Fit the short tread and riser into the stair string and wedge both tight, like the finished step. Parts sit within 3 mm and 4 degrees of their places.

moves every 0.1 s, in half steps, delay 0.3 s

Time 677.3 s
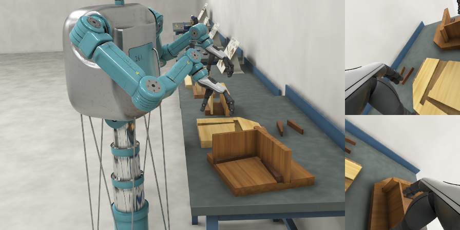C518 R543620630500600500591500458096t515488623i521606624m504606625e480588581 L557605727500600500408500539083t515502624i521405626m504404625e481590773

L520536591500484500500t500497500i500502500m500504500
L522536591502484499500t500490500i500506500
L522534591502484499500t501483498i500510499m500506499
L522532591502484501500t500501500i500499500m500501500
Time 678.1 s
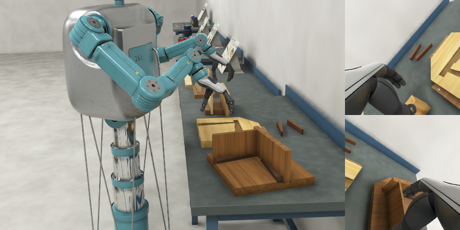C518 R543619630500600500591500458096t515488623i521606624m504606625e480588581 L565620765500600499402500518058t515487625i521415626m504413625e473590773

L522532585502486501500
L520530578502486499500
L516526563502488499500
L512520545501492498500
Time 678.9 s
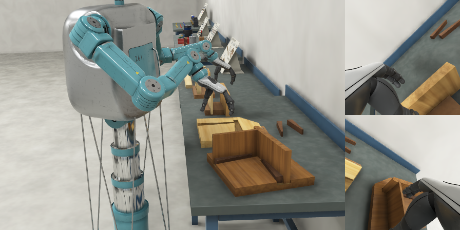C518 R543619630500600500591500458096t515488623i521606624m504606625e480588581 L572631795500600499400500501067t515494625i521412626m504412625e480588774

L501504498
L500520500t500494500i500505500m500506500
L500538500t500489500i500511500m500512500
L500554500498500499500t500489500i500511500m500512500
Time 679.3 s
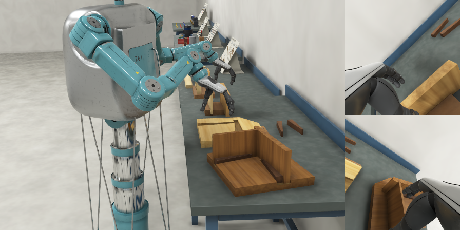C518 R543619630500600500591500458096t515488623i521606624m504606625e480588581 L572632795500600500400500500067t515494625i521412626m504412625e481588774

L499562502t500489500i500511500m500512500
L500558500t500490500i500512500m500512500
L500544500t500491500i500513500m500512500
L500524500t500490500i500513500m500512500
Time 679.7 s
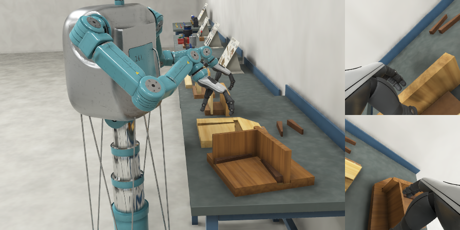C518 R543619630500600500591500458096t515488623i521606624m504606625e480588581 L572642795500600499400500500044t515483625i521423626m504425625e482591772

Lt500489500i500507500m500507500
Lt500489500i500507500m500498500
Lt500498499i500504499m500501499
Lt500492497i500509497m500505498
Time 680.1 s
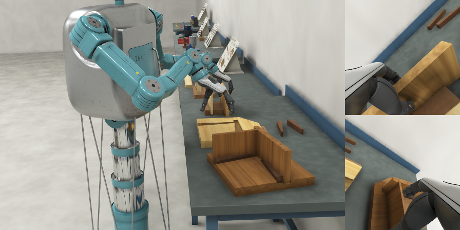C518 R543619630500600500591500458096t515488623i521606624m504606625e480588581 L572648795500600499400500500022t516473625i521436626m504436626e483593770

Lt501486494i499514494m500508497
Lt501484494
Lt502482494i499514495m500507498
L500496500
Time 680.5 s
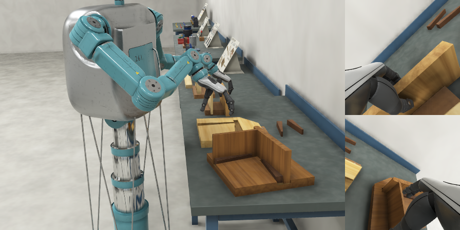C518 R543620630500600500591500458096t515488623i521606624m504606625e480588581 L572648795500600500400500500018t515471625i521438626m504437625e483593770

hold
L500492500
L500472500
L499450498
L500428484
L501426461
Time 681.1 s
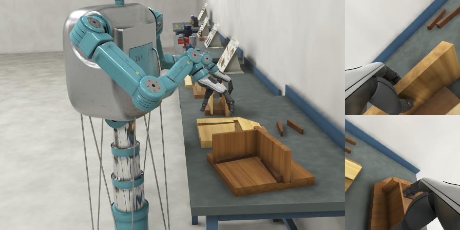C518 R543620630500600500591500458096t515488623i521606624m504606625e480588581 L572647795500600499400500500017t516470624i521439626m504438626e482592771

L503444430502500501500
L504472404
L505488391502500501500
L506492390
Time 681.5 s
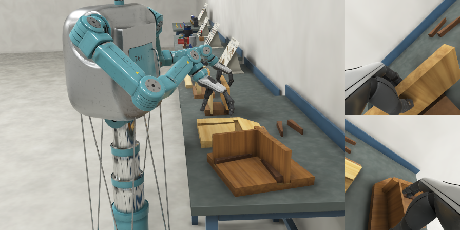C518 R543619630500600500591500458096t515488623i521606624m504606625e480588581 L572634787500600500400500500017t516471624i521439625m504438626e479591772

L504494389502502499500
L502496388
L501496390500500500500
L501496390500500500500
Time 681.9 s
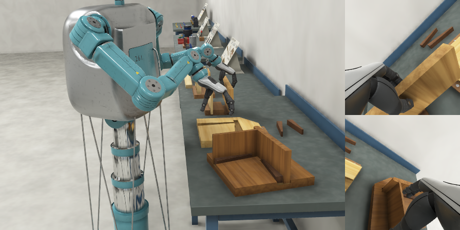C518 R543620630500600500591500458096t515488623i521606624m504606625e480588581 L573632767500600502400500500017t516471624i521439625m504438626e478595768

L502494388e525532453
L502494387502500501500
L502498387
L502500388
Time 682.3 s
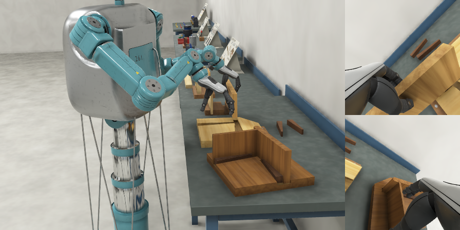C518 R543620630500600500591500458096t515488623i521606624m504606625e480588581 L574632740500600503400500500017t516471624i521439625m504438626e482602758

L502504388502502501500
L502504388
L502508395
L502510403500500500500
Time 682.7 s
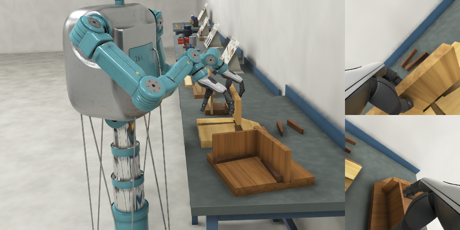C518 R543620630500600500591500458096t515488623i521606624m504606625e480588581 L575632719500600505400500500017t516471624i521439625m504438626e488607749

L501508423
L500506446t501482495m501507497
L499502473500500500500
hold
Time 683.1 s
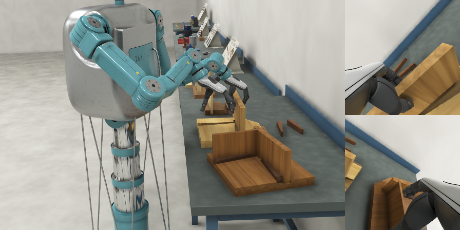C518 R543620630500600500591500458096t515488623i521606624m504606625e480588581 L576635697500600506400500500017t516471624i521439625m504438626e494611735

hold
hold
L502512501503500503500
L506524502504500507500
